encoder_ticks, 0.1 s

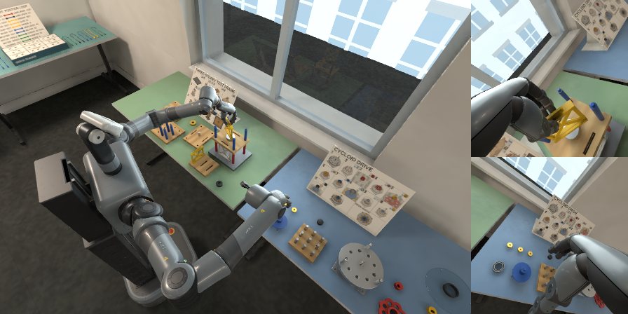R joints 69 108 -66 106 -83 53 -161, 539 -360 305, 0 0 -100, 100 0 0, 96, tips 17 -13 122, 29 106 123, 6 107 125, -18 107 121. L joints 50 46 -27 105 48 -89 36, 650 175 296, 1 -1 -100, -99 17 -1, 11, tips 17 -32 123, 25 -60 125, 6 -60 124, -14 -43 56. Torso joints 592. Base. Camera 140 -670 1207, 35 52 -78, 85 -52 3
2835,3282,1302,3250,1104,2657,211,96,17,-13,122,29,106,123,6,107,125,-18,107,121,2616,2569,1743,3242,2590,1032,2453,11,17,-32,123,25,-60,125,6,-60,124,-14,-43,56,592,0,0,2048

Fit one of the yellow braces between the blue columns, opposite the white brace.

2835,3282,1302,3249,1104,2657,211,96,17,-13,122,29,106,124,6,107,125,-18,107,121,2651,2547,1712,3179,2530,1019,2525,0,19,-45,120,24,-54,123,6,-54,121,-13,-43,56,592,0,0,2048
